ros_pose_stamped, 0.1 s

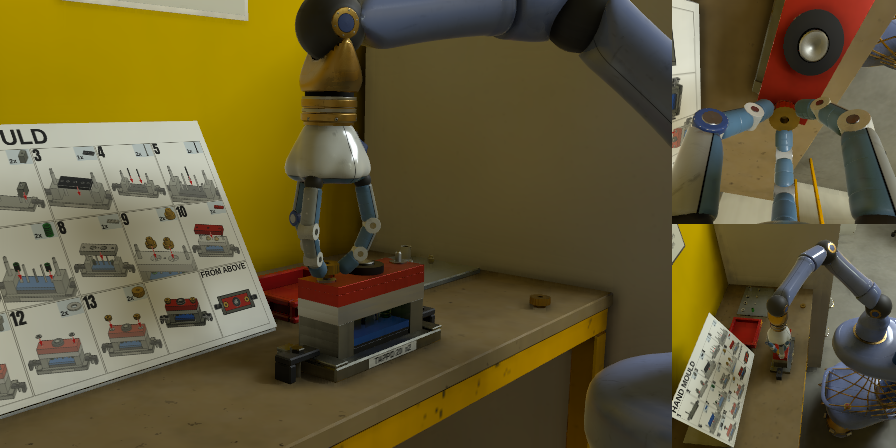R 446 267 121, 1 1 -100, -99 12 0, 24, tips 0 -20 146, 17 10 147, -17 10 146. Base. Camera -137 834 295, 70 -70 -16, -71 -71 1
pose: {position: {x: 0.4456, y: 0.2671, z: 0.1207}, orientation: {x: -0.664, y: 0.747, z: 0.002, w: 0.005}}
gripper: {position: 0.0237}
thumb: {thumb_x: 0.0000, thumb_y: -0.0196, thumb_z: 0.1465}
index: {index_x: 0.0173, index_y: 0.0104, index_z: 0.1466}
middle: {middle_x: -0.0172, middle_y: 0.0100, middle_z: 0.1464}
base: {forward: 0.0000, left: 0.0000, turn_left: 0.000}

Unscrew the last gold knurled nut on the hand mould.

pose: {position: {x: 0.4457, y: 0.2671, z: 0.1212}, orientation: {x: -0.810, y: 0.586, z: -0.001, w: 0.005}}
gripper: {position: 0.0091}
thumb: {thumb_x: 0.0000, thumb_y: -0.0097, thumb_z: 0.1425}
index: {index_x: 0.0040, index_y: 0.0010, index_z: 0.1398}
middle: {middle_x: -0.0030, middle_y: 0.0036, middle_z: 0.1396}
